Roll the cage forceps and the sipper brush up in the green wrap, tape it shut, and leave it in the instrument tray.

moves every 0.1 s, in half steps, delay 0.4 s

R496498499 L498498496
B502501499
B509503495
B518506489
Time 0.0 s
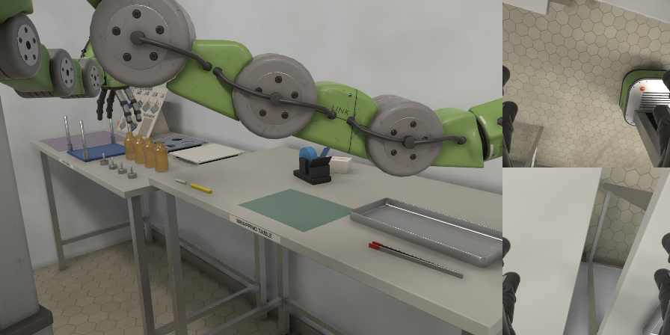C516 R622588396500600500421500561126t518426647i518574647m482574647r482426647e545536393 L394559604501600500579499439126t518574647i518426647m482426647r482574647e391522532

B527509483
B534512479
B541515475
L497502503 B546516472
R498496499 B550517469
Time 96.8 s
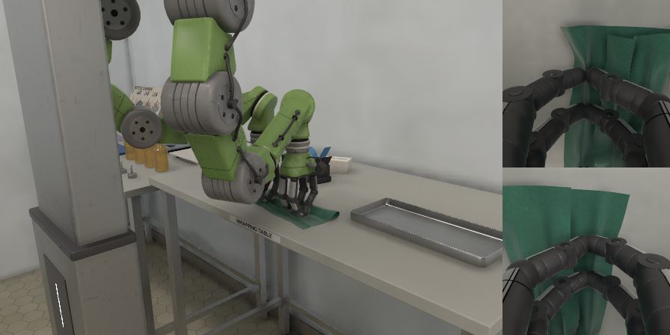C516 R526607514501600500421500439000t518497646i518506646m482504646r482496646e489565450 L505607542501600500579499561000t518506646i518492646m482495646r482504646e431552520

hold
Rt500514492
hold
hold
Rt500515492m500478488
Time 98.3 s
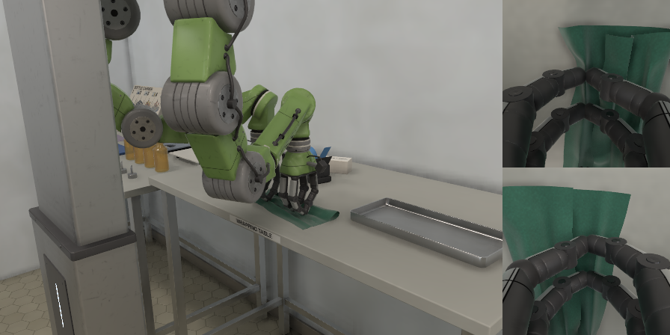C516 R526607514500600500421500439000t518497646i518506646m482504646r482496646e490565450 L505607542500600500579499561000t518506646i518492646m482495646r482504646e431552520

hold
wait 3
Lr500479488
hold
hold
hold
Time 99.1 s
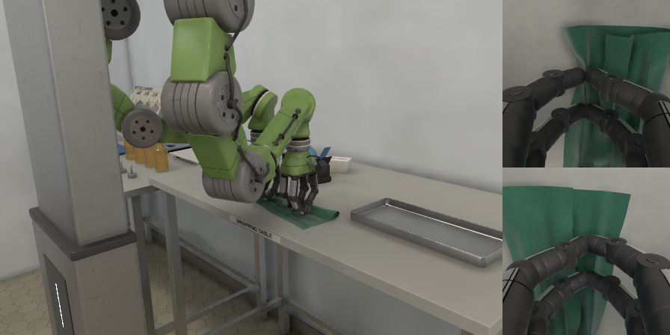C516 R526607514500600500421500439000t518497646i518506646m482504646r482496646e490565450 L505607542500600500579499561000t518506646i518492646m482495646r482504646e431552520

hold
hold
hold
hold
hold
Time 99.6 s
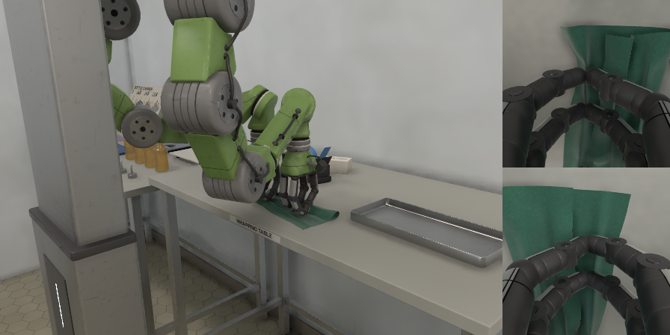C516 R526607514500600500421500439000t518497646i518506646m482504646r482496646e490565450 L505607542500600500579499561000t518506646i518492646m482495646r482504646e431552520

hold
hold
hold
hold
hold
hold
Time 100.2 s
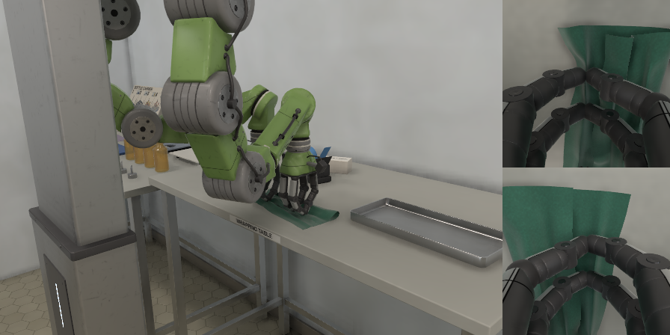C516 R526607514500600500421500439000t518497646i518506646m482504646r482496646e490565450 L505607542500600500579499561000t518506646i518492646m482495646r482504646e431552520

hold
hold
R495502496t501512493i500482490m500482489r500518490
R492506494500502500500t501500498i500494496m500495496r500505496
R491508493t500488500i500509500m500510500r500490500
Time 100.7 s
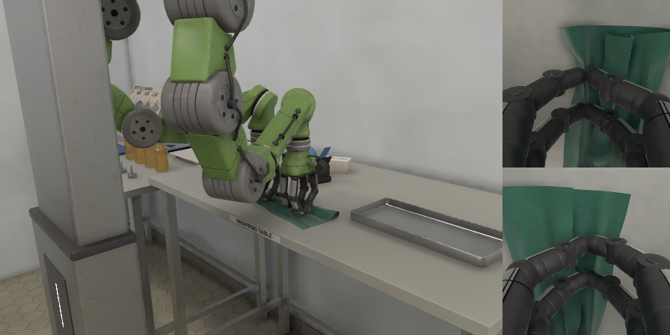C516 R526607514500600500421500439000t518497646i518506646m482504646r482496646e490565450 L505607542500600500579499561000t518506646i518492646m482495646r482504646e431552520

R491510493502504501500t500484501i500514501m500515501r500484501
R491508495i500514502
R492506494500504500500m500509501r500491501
Rt500498500
R497502498
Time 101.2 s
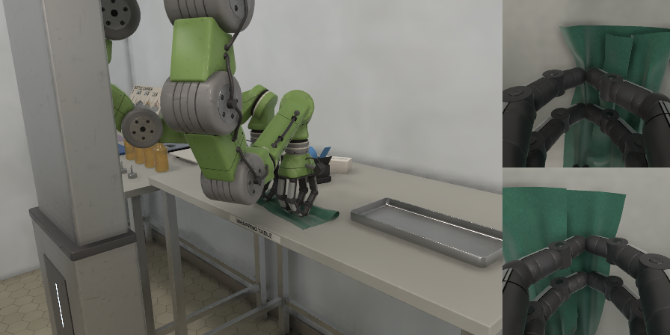C516 R525608514500600500420500440002t518490646i518508645m482508645r482492645e489565449 L505607542500600500579499561000t518506646i518492646m482495646r482504646e431552520

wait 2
R498498499
hold
R498500499
R498502499
R497504500
hold
R498502499
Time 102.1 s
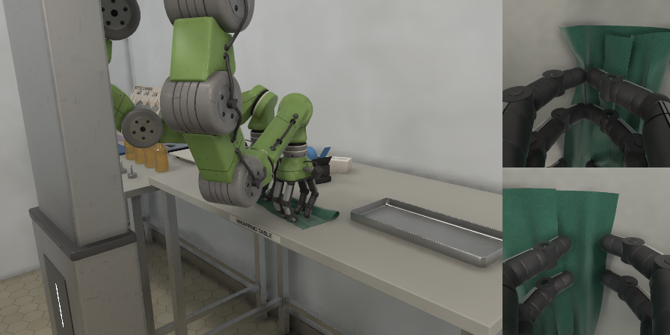C516 R524610513500600500419500442023t518480647i518520647m482520647r482480647e488566448 L505607542500600500579499561000t518506646i518492646m482495646r482504646e431552520

R498502499
R500504497
hold
R498498499
hold
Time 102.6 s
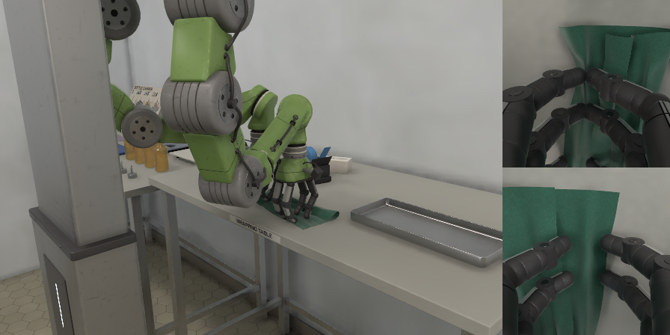C516 R524611513500600500419500442023t518480647i518520647m482520647r482480647e488566448 L505607542500600500579499561000t518506646i518492646m482495646r482504646e431552520

R498500499
hold
hold
hold
hold
Rt500502500i500498500m500498500r500502500
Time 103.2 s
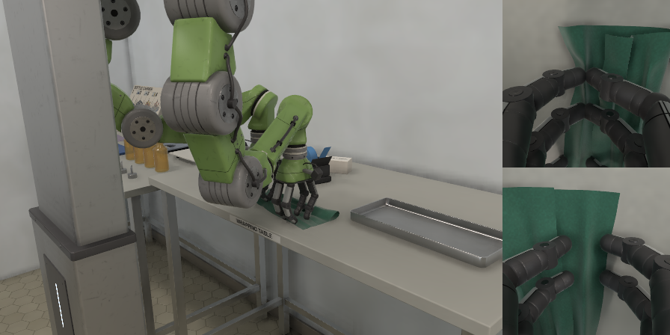C516 R524611513500600500419500442023t518480647i518520647m482520647r482480646e488566447 L505607542500600500579499561000t518506646i518492646m482495646r482504646e431552520

R500502497t500505500i500495500m500495500r500505500
R500504497t500505500
Rt500505500i500495500m500495500r500505500
Rt500505500i500495500m500495500r500505500
Rt500505500i500495500m500495500r500505500
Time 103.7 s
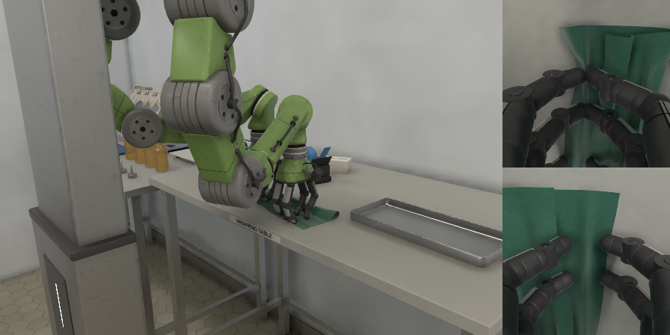C516 R524611513500600500419500442020t518482647i518518647m482518647r482482646e488566447 L505607542500600500579499561000t518506646i518492646m482495646r482504646e431552520

Rt500505500i500495500m500495500r500505500
Rt500505500i500496500m500495500r500504500
R497502498t500504500i500496500m500495500r500504500
Rt500504500i500496500m500495500r500504500
Rt500505500i500495500m500495500r500505500
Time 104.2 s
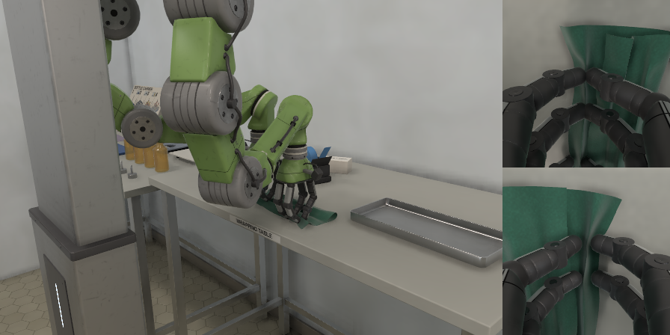C516 R524611513500600500419500442005t518490646i518511646m482511646r482489646e488566447 L505607542500600500579499561000t518506646i518492646m482495646r482504646e431552520

Rt500504500i500494500m500494500
Rt500501499i500498499m500493499r500507499
Rt500506497i500494497m500494497r500506497
Rt500512495i500485493m500485493r500516493
Rt500518491i500477488m500477487r500524487
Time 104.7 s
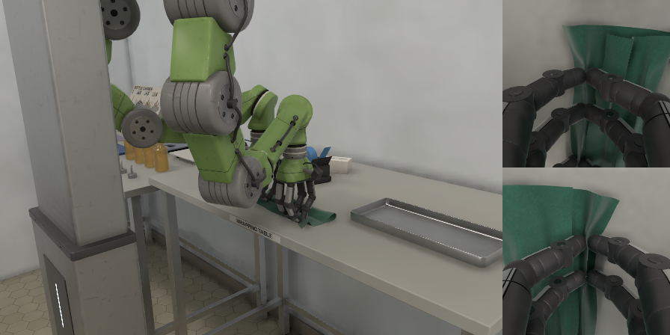C516 R524611513500600500419501442000t518493648i518509648m482507648r482492648e488566447 L505607542500600500579499561000t518506646i518492646m482495646r482504646e431552520

R498504499t500520490i500473486m500474485r500527486
hold
hold
Rr500526486
hold
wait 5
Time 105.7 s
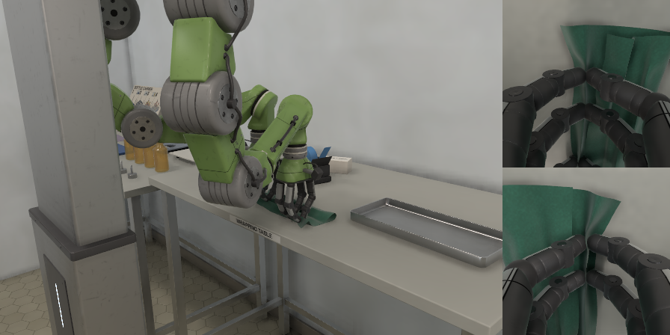C516 R524611513500600500419500442000t518494648i518509647m482507648r482492647e488566448 L505607542500600500579499561000t518506646i518492646m482495646r482504646e431552520

hold
hold
hold
hold
hold
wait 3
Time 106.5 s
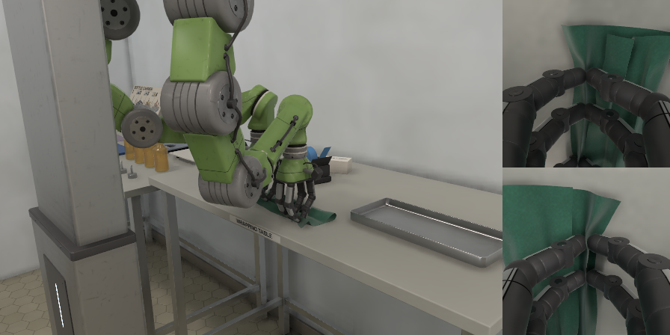C516 R524611513500600500419500442000t518494648i518509647m482507648r482492647e488566448 L505607542500600500579499561000t518506646i518492646m482495646r482504646e431552520

hold
R498496499 L500496500
R498486499 L503494500
R500480503 L504492501500502500500
R502480504 L506492502
R506484505 L506492505500502500500
R508486506 L508494506
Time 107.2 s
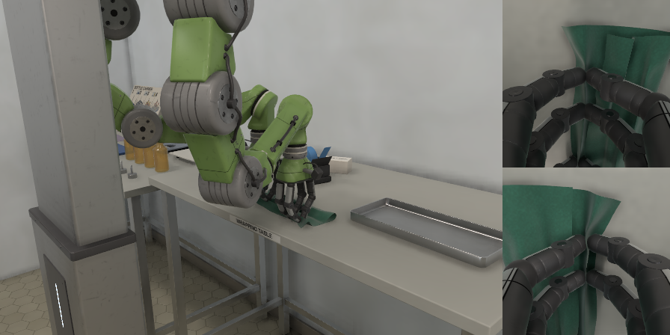C516 R524611513500600500419500442000t518494648i518508647m482507648r482492647e488566448 L505606542500600500579499561000t518506646i518492646m482495646r482504646e431552520

R509490507 L509496507501502498500
R511494509 L513498510502502497500
R514496511502502497500 L516498512502504497500
R516496515504504495500 L519496515504504495500
R518496516505504494500 L522494517505502494500
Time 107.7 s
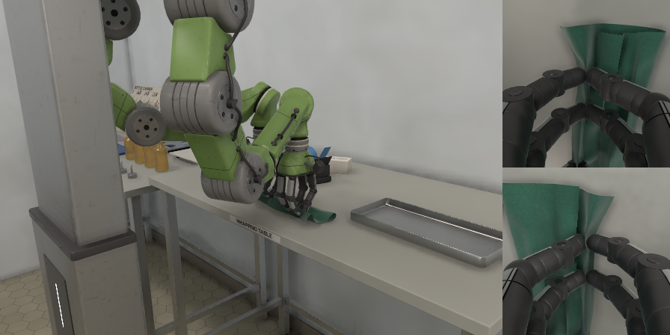C516 R526606514500600500419500442000t518494648i518508647m482507648r482492647e490565450 L507605543500600500580500560000t518506646i518492646m482495646r482504646e434551521

R519498518505504494500 L522496517505502494500
R520498516505502494500 L522498517505502494500
R520498516505502494500 L520500516505502494500
R519498515506502492500 L520500516506502492500
R519500515506500492500 L519500515506502492500
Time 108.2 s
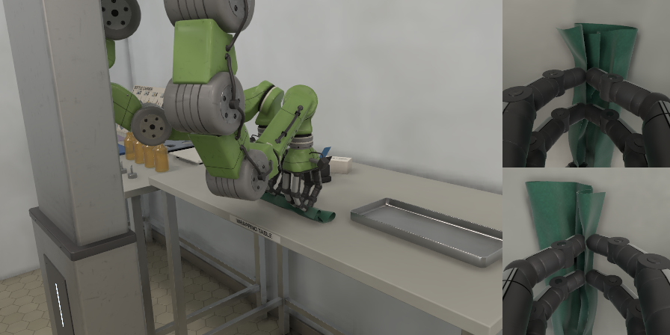C516 R529605518502600502418503443000t518494648i518508647m482507648r482492647e491565453 L512604547504600503581495558000t518506646i518492646m482495646r482504646e437551522

R517500514506500492500 L519500515506502492500
R517498514506500492500 L519500515506500492500
R519500515506500492500 L519502515506500492500
R520502516508500493500 L519502515506502492500
R519502515509500492500 L519502515507502491500
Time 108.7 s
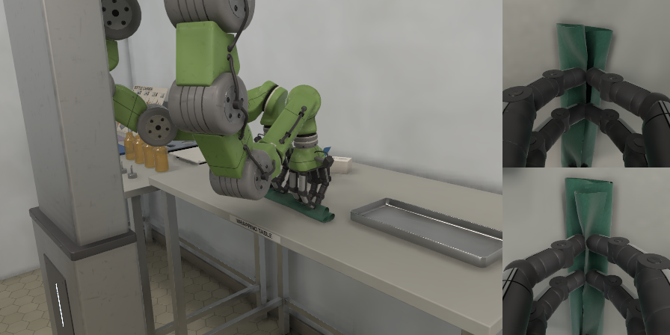C516 R535605522508599506417510445000t518494648i518508647m482506648r482492647e492565455 L518604552509599507582489556000t518506646i518492646m482495646r482504646e439552523

R519502512507500491500 L520504513507500491500
R519502512507500491500 L521504512507500491500
R516504512507500491500 L517504511506500492500
R509502507 L509502507505500494500
hold
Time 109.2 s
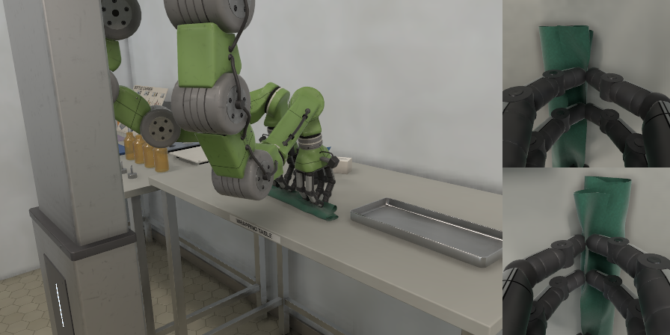C516 R541606526514598512418518446000t518494648i518508647m482506648r482492647e493566456 L523605556516598512582480554000t518506646i518492646m482495646r482504646e441553524

hold
hold
hold
R498500499
hold
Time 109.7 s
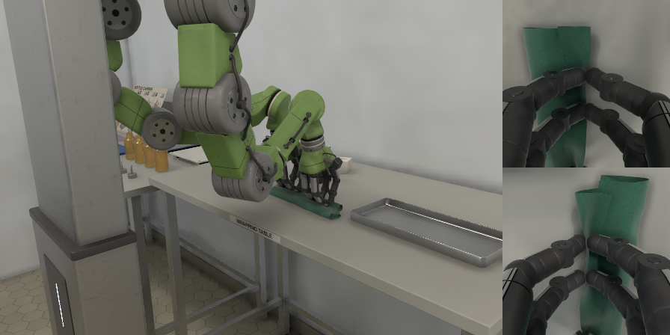C516 R544607529520597516419526447000t518494648i518508647m482506648r482492647e493566456 L527606559521596517580473554000t518506646i518492646m482495646r482504646e441554524

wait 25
R502500501502500497500 L502498501502500497500
R506500502505500494500 L505500504505500494500
R509500505507500491500 L506500505506500492500m500522488
R508498506507500491500 L506500505506500492500
R508498506507500491500 L506498505507500491500
